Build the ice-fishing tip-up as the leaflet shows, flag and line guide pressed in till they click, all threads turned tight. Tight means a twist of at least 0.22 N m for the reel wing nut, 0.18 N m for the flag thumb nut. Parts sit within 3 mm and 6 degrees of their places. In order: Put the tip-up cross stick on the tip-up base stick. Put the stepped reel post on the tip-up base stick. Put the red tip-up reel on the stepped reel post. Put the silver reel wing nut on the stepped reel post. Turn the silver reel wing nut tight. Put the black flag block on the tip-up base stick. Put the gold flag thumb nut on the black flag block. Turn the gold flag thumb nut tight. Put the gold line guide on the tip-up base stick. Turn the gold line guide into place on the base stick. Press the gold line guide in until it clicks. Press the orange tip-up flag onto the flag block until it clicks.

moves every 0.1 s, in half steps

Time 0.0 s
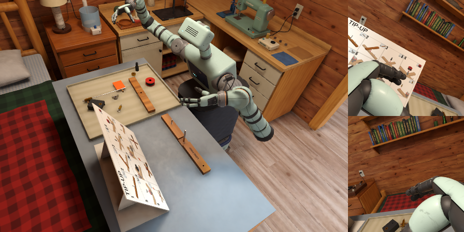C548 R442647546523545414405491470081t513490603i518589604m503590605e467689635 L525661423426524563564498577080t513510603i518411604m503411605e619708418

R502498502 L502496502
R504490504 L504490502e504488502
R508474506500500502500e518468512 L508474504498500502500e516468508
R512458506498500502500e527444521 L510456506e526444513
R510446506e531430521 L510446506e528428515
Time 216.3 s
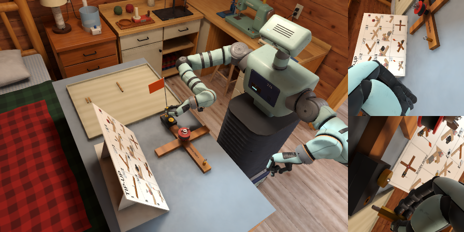C548 R504708446418537543454500411008t512525604i519544605m505547605e525690517 L598681347489594468595500469000t518463568i515460605m505463563e689671354

hold
hold
R502498504498500504500
R502502504494502508500
R502504502492504512500e502508494
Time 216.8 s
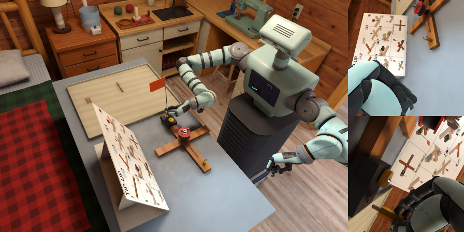C548 R504708446417535542453496412008t513525604i519544605m505547605e525691517 L598681347489594468595500468000t518463568i515460605m505463563e689671354

R502506502492506514500
R502508502494506512500
R502508504496502508500
R502506504498500504500
R502506502
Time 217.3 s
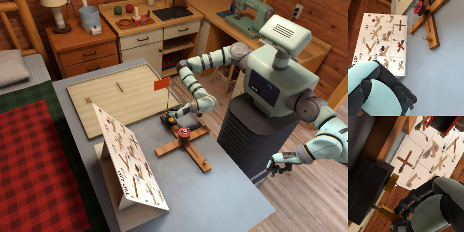C548 R504711446415530544451488413008t513525605i519544605m505546605e526694516 L598681347489594468595500469000t518463568i515460605m505463563e689671354

R502504502
R502502502
hold
hold
hold
R502502504t502513496i498492497m500496498
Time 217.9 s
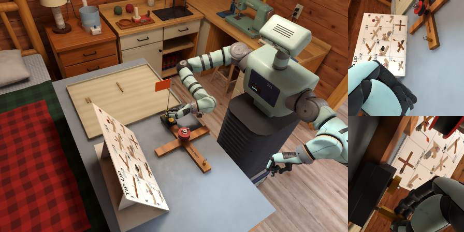C548 R504712446415530544451488413008t513525605i519544605m505546605e527694516 L598681347489594468595500469000t518463568i515460605m505463563e689671354

R502506504t502518494i498490495m500494497
R500508502498498500500i498489495
R500510502t502519494i498488495m499494497
R502510504500498500500t503519494
R502512504t505521493i496488495m499492497
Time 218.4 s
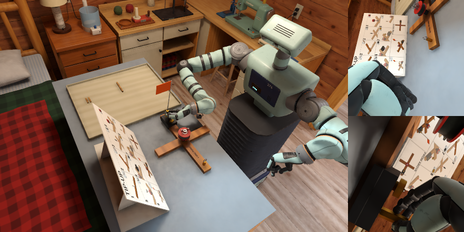C548 R505714446414530542453487413007t511526604i522543605m505546604e527695517 L598681347489594468595500469000t518463568i515460605m505463563e689671354

Rt506523491i495487494m500491496
Rt507526489i495486493m500490495
hold
Ri497485493
Rt508525490
R500502502
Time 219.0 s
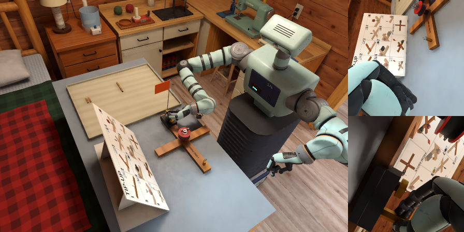C548 R505714446414530542453487413006t510526604i518544605m507546604e527695517 L598681347489594468595500468000t518463568i515460605m505463563e689671353

R500498502
R500494504
R502492504
R502492502e498488498
Rt507519493i499488495m498493497e498488498
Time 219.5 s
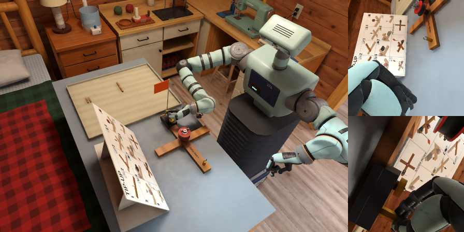C548 R504714446415531542453488413007t512526604i518544605m507546604e526694517 L598681346490594468595500469000t518463568i515460605m505463563e689671354

Rt507520493
Rt507522492i498487494m498491496
Rt505518494i498489495m499493496
R502496502t501506499i499496499m500498499
R504496502t500499500i501501500m501501500
R508496500i499502500m500502500
R514494496t500499500i500502500m500502500
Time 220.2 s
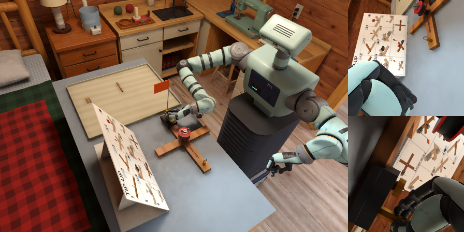C548 R505713446415531542453488413011t512523605i520545606m506547605e527694516 L598681347489594468595500469000t518463568i515460605m505463563e689671354

R522492493t500498500i500503500m500503500
R530488489t500495500i499507500m500506500
R536474485t500491500i500514500m500511500
R540460483t501488500i500517500m500515500
R538444485t501492499
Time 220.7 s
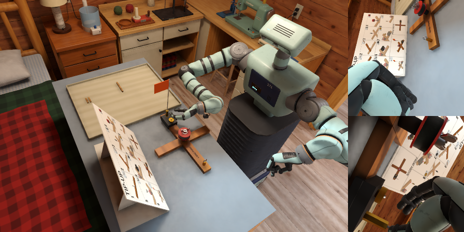C548 R513708442415531542453488413030t512516605i519558606m506559605e530700510 L598681346490594468595500469000t518463568i515460605m505463563e689671354

R534432487t500497499m499507500
R526444489
R518462494t500501500
R508480500
hold
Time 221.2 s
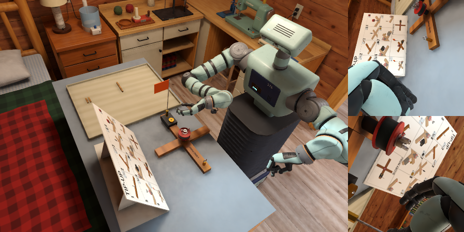C548 R519696439415531542453488413040t513513604i520565606m505565605e534705502 L598681346489594468595500469000t518463568i515460605m505463563e689671354

hold
hold
hold
hold
hold
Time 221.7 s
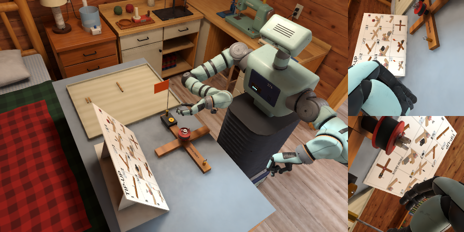C548 R519696439415531542453488413040t513513604i520565606m505565605e534704502 L598681347489594468595500469000t518463568i515460605m505463563e689671354

hold
hold
hold
hold
hold
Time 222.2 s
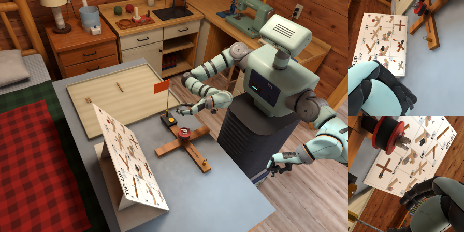C548 R519696439415531542453488413040t513513604i520565606m505565605e534704502 L598681347489594468595500469000t518463568i515460605m505463563e689671354

done
